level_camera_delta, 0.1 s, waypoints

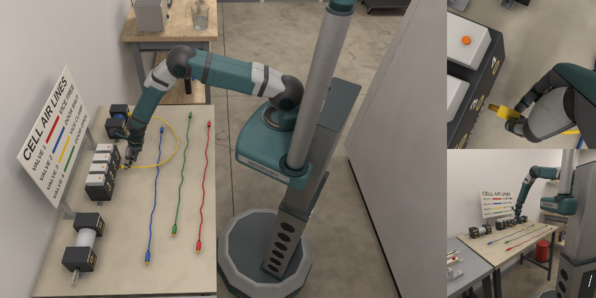R -400 1057 822, -36 75 -56, 9 62 78, 3, tips 16 35 124, 15 62 125, 7 45 62. Base. Camera 1107, 1 75 66, 100 -1 0

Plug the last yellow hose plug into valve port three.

R489497499500500499497t501512496i502488496m500500500 B500500500
